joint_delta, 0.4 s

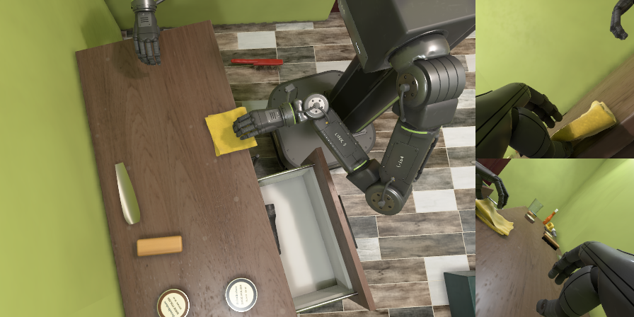R joints 99 32 -136 64 -159 -53 -114, 607 -126 867, 8 48 -88, 15 86 48, 30, tips 13 18 105, 17 61 105, 4 60 105, -11 61 102, -23 63 92. L joints 6 42 -55 136 -50 -69 75, 434 122 835, 72 0 -70, -70 0 -72, 26, tips 13 -19 104, 18 -58 106, 3 -58 105, -11 -58 102, -23 -59 92. Torso joints 639. Camera 528 391 1719, -7 -21 -98, -96 27 1

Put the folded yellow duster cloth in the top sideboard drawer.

R500500500500500500500501t500500500i500500500m500500500r500500500l501500500 L484498504499485505503485t500493500i500509500m500509500r500508500l500508500
